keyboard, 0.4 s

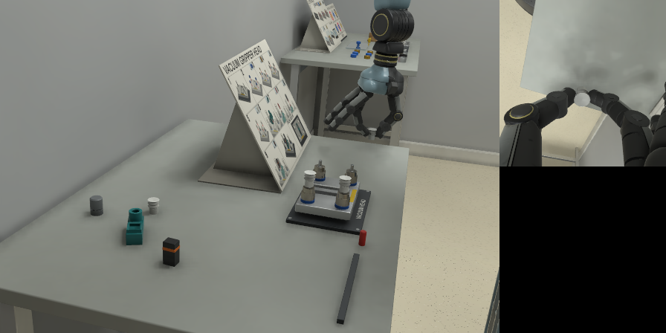R 353 436 1473, -6 100 0, -100 -6 -4, 15, tips 0 -21 175, 30 117 163, 0 17 177, -30 117 163. Base. Camera 488, 2 35 93, 100 -5 0

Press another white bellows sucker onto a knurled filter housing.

> a7 r67 s22 x15 thumb 0 1 0 index 0 -9 6 middle 0 -1 0 ring 0 -9 6
